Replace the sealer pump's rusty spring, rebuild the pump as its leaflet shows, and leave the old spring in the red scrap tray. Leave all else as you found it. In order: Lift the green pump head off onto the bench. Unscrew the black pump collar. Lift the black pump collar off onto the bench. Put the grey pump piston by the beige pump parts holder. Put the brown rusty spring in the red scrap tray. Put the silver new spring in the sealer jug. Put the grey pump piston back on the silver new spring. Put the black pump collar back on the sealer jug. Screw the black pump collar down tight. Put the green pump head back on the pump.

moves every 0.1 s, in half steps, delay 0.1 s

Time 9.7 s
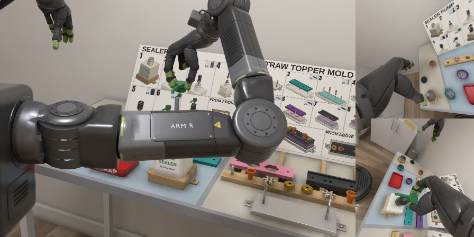C521 R506559466500600500419500559023t515526624i525564625m506565625r490543556l478542551e537562398 L421545506500600499498499400096t515512623i521394624m504394625r487393622l472396602e354539474

R554506449499502498500
R556520448499504498500e499516442
R554532449500504500500
R552540448500506500500
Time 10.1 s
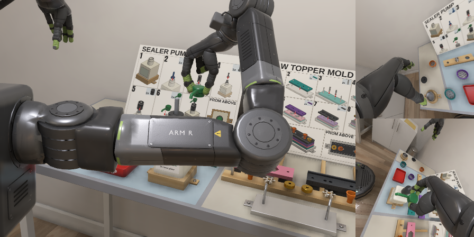C521 R518562457500600500420500560023t515526624i525564625m506565625r490543556l478542551e537565386 L421545505500600500498500400096t515512623i521394624m504394625r487393622l472396602e354539474

R546546453
R537550458499506498500e488516439
R530558466
R524566469500504500500
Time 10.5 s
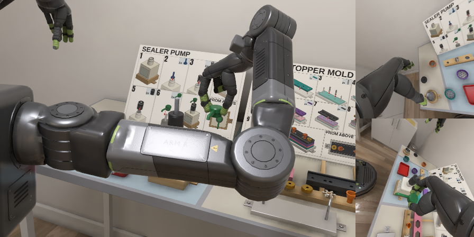C521 R527572448500600500423500563023t515526624i525564625m506565625r490543556l478542551e534568373 L421545505500600500498500400096t515512623i521394624m504394625r487393622l472396602e354538474

R520576474500504500500
R519580476
R516582483
R511582487500502500500e484516465
